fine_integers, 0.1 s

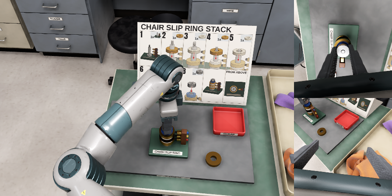R 637 28 191, 34 66 -67, 75 -62 -23, 128. L 645 446 126, 0 0 -100, 92 38 0, 30. Camera 72 284 1013, 58 23 -78, 31 -95 -5
63675,2787,19097,-22848,-9337,-8423,12800,64479,44614,12550,17415,26134,6,3005

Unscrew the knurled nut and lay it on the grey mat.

63669,2767,19095,-22835,-9332,-8440,12800,64431,44598,12604,11922,29062,-12,1905
